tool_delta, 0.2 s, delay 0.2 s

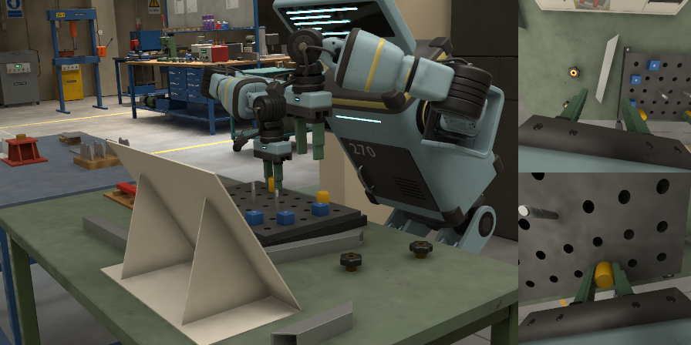R 20 408 1634, 0 100 0, -57 0 82, 29. L 91 243 1248, 0 100 0, -40 0 92, 60. Base. Camera 465, -1 22 98, 100 5 0

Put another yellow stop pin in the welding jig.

R501500509500501500471 L500500500500500500500
